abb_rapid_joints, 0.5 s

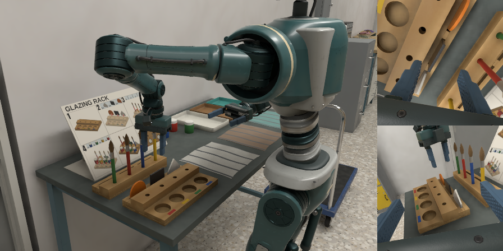R joints 1 62 -42 116 155 -33 63, 329 -112 195, 25 96 -9, 97 -25 0, 110. L joints 99 43 -123 113 83 -63 -4, 408 192 158, 3 2 -100, 96 28 3, 53. Torso joints 504. Base. Camera -287 925 614, 56 -75 -35, -80 -60 -1
T_ROB_R: MoveAbsJ [1.0,62.5,-41.8,115.5,155.5,-33.5,63.1], vmax, fine, tool0;
T_ROB_R: g_MoveTo 110.0;
T_ROB_L: MoveAbsJ [98.5,43.3,-122.6,112.7,83.1,-63.3,-4.1], vmax, fine, tool0;
T_ROB_L: g_MoveTo 52.9;
Set_torso [503.9];
Set_base [0.0,0.0,0.0];

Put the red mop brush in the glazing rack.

T_ROB_R: MoveAbsJ [1.1,63.0,-41.7,116.3,155.6,-33.1,63.5], vmax, fine, tool0;
T_ROB_L: MoveAbsJ [101.2,41.8,-124.5,112.8,82.9,-64.8,-24.5], vmax, fine, tool0;
T_ROB_L: g_MoveTo 48.9;
Set_torso [500.0];
Set_base [-0.1,0.0,0.0];
